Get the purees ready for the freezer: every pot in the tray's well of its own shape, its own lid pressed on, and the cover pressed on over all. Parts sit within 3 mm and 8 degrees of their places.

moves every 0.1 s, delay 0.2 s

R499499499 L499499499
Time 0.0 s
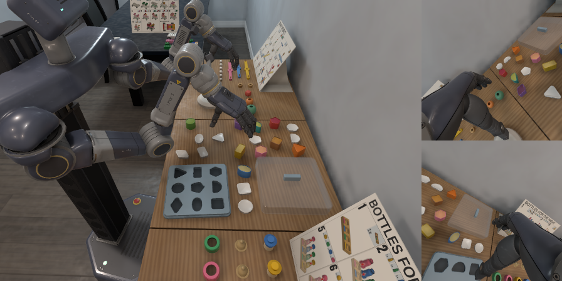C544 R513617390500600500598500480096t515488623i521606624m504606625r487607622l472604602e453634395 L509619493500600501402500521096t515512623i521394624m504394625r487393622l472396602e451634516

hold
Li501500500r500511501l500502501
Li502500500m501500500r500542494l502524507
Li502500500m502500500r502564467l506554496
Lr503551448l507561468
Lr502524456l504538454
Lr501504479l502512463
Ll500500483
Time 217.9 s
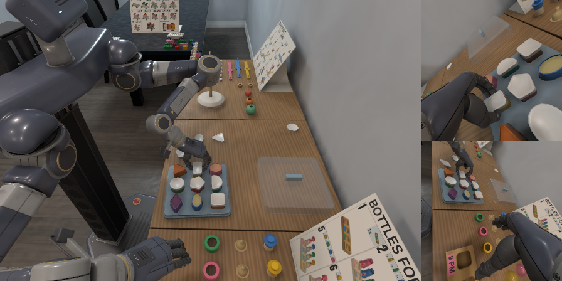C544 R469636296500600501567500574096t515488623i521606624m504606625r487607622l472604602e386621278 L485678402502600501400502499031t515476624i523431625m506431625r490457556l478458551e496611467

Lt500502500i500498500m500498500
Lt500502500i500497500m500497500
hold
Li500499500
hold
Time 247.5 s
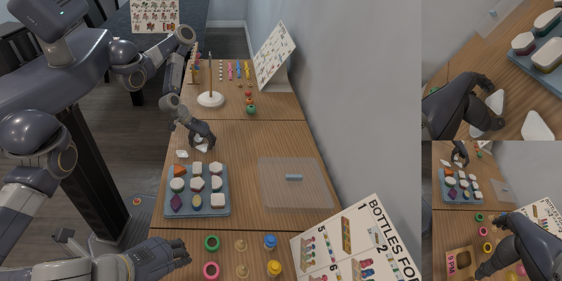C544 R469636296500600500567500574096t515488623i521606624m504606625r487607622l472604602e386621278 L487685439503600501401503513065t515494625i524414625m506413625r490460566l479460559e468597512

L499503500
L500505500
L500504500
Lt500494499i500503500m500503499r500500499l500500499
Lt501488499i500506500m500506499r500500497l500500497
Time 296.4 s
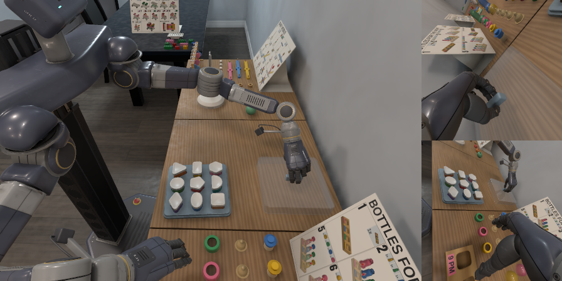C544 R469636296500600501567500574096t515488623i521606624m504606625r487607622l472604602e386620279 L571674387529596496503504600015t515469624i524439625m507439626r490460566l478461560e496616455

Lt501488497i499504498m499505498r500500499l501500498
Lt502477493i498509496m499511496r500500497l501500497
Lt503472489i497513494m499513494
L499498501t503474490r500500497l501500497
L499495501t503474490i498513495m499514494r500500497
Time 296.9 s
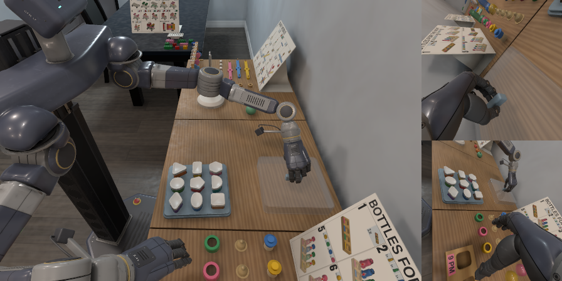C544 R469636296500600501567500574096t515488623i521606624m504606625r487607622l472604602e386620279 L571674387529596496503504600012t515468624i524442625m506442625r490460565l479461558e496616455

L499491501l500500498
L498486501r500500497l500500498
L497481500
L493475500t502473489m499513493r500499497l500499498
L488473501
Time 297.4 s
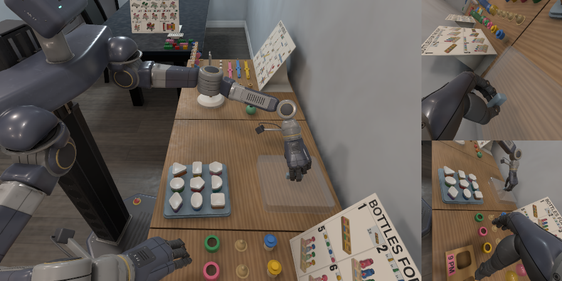C544 R470636296500600501567500574096t515488623i521606624m504606625r487607622l472604602e386620279 L571671387529596496503504600010t516468624i524442625m506443625r490460560l479461555e496614456

L481478502
L476483501r500499498l500499498
L474487500500499500500
L473489500e497489520
Re503502498 L472493500r500499499l500499499
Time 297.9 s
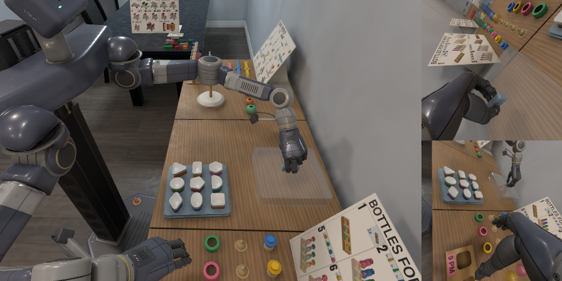C544 R469636296500600501567500574096t515488623i521606624m504606625r487607622l472604602e386620279 L564660387529596496503504600010t516468624i524442625m506443625r490459558l479460552e496609466

L471496501e496492518
L471497501500499500500
L472495501
L470499501
L471498500e496491510
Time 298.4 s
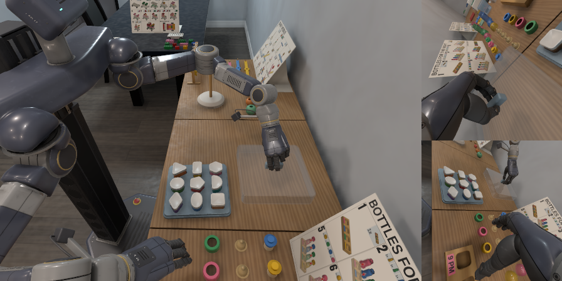C544 R470635296500600500567500574096t515488623i521606624m504606625r487607622l472604602e386620279 L549656386529595496501504600010t516468624i524442625m506443625r490458556l478458551e493603477

L471500500500499501500
L471500500
L472499501e496488507
L471498500
L471499501500499500500
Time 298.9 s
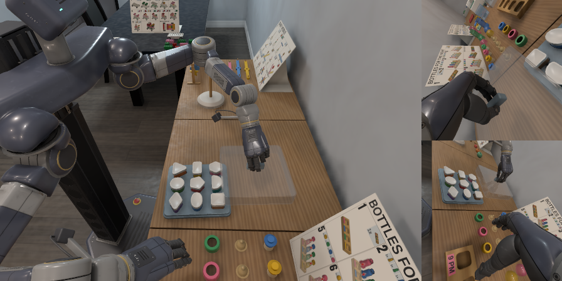C544 R469636296500600501567500574096t515488623i521606624m504606625r487607622l472604602e386621279 L533656385529596497500503600010t516468624i524442625m506443625r490458556l478458551e490598484

L471500501
L471500501e495486503
L471500501
L471499501500499500500
L471499501
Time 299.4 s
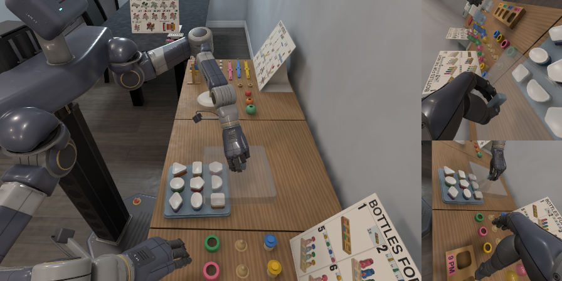C544 R469636296500600500567500574096t515488623i521606624m504606625r487607622l472604602e386621278 L517657385529596497499504600010t516468624i524442625m506443625r490458556l478458551e488590487

L470500501e500499501
L470499500
L471499500500499500500t501474489i497512495m499514492r499499500
L471500500500499500500
L472502499
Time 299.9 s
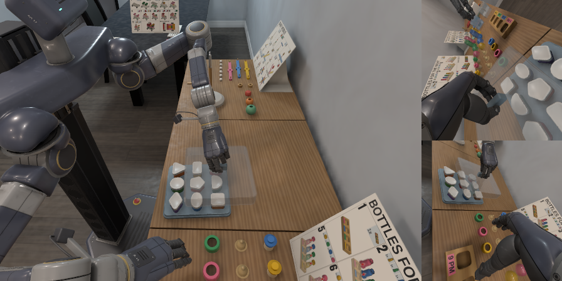C544 R469635296500600500567500574096t515488623i521606624m504606625r487607622l472604602e386621279 L501656385529596497498504600010t516468624i524442625m506443625r490458556l478458551e486586488

L473504499
L478506500
L483506500
L488505501
L492502501
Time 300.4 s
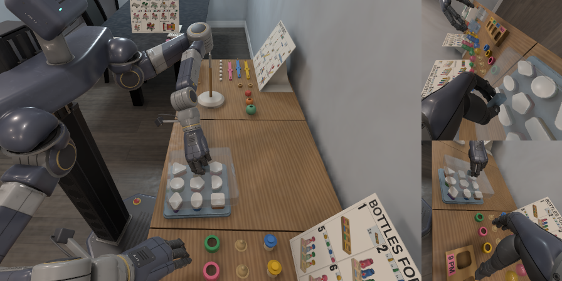C544 R469636296500600501567500574096t515488623i521606624m504606625r487607622l472604602e386621279 L487658384529596497497504600010t515468624i523442625m506443625r490457556l478458551e488588485

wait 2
L499499501
hold
L499500501t500474489
L498501502500501500500
L498502502501502500500
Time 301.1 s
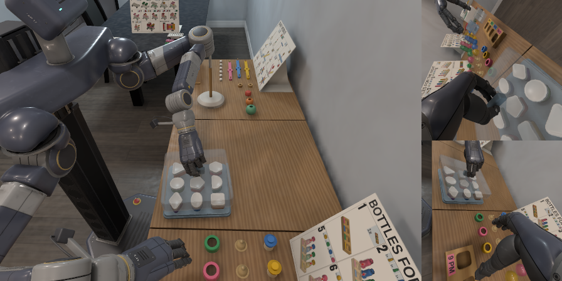C544 R469636296500600501567500574096t515488623i521606624m504606625r487607622l472604602e386621279 L484660384529596497497504600010t515468624i523442625m506443625r490457556l478458551e489590485

L498503502501503500500
L498504502501503499500
L498505502
L498506501
L499508501
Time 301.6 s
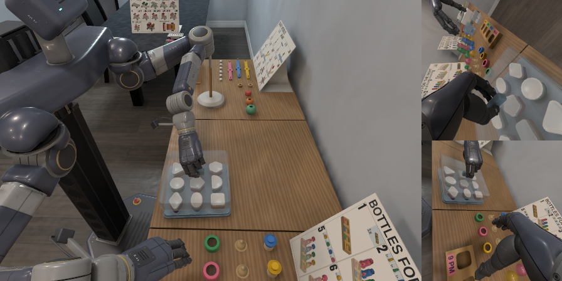C544 R469636296500600501567500574096t515488623i521606624m504606625r487607622l472604602e386621279 L483662384529596498501502600010t515468624i523442625m506443625r490457556l478458551e489590484

L500509502e501505500
L500508502
L499505501
L499504501
L499504501
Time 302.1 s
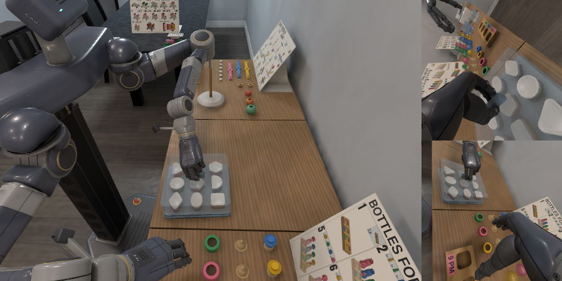C544 R469636296500600501567500574096t515488623i521606624m504606625r487607622l472604602e386621278 L483667384529596498501502600010t515468624i523442625m506443625r490457556l478458551e490593484

hold
L500500500
L500500500
hold
hold
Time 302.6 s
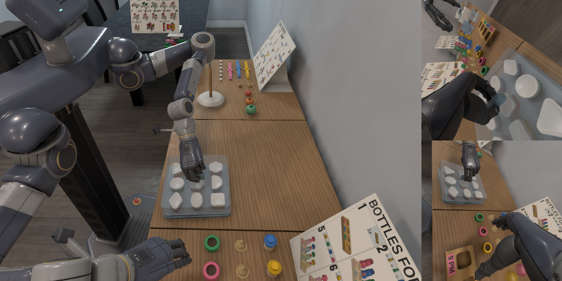C544 R469636296500600500567500574096t515488623i521606624m504606625r487607622l472604602e386621278 L483669384529596498501502600010t515468624i523442625m506443625r490457556l478458551e490595484

hold
hold
hold
hold
Lt500474490i499511496m499515492
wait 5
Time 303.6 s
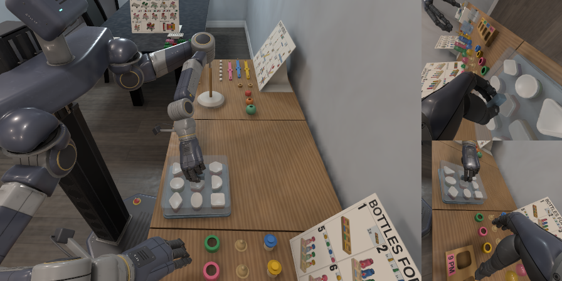C544 R469636296500600501567500574096t515488623i521606624m504606625r487607622l472604602e386621278 L483669384529596498501502600010t514468624i524442625m505443625r490457556l478458551e490596484

hold
L498499501499499500500t500476491i498509496m501514492
L498499501498497500500t500479492i499508497m501513493
Lt500480493m500512493
Lt500481493i499506498m498511494
Lt500482494
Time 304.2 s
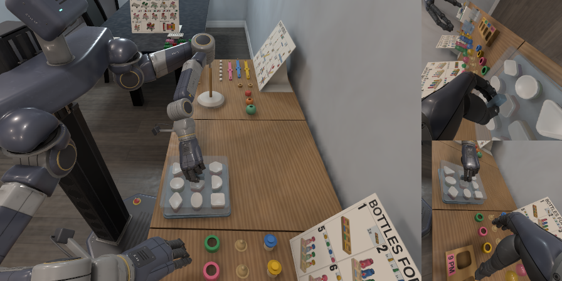C544 R469636296500600501567500574096t515488623i521606624m504606625r487607622l472604602e386621278 L483669384529596497499503600011t514468624i523443625m507443625r490457556l478458551e490597484

L499499501i499505498
Lt500483494i499506498
hold
Lt500483495
hold
